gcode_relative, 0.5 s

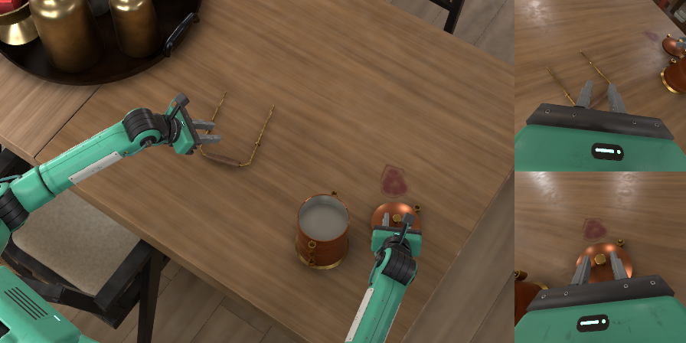R 798 -429 810, 79 24 -56, 29 -96 0, 38. L 786 56 911, 58 -51 -64, -66 -75 0, 30. Camera -92 -575 2714, 40 24 -88, 43 -90 -4

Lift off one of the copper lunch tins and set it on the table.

T1 G91 G1 X-9.0 Y-2.5 Z18.4
T2 G91 G1 X0.0 Y-0.1 Z0.0
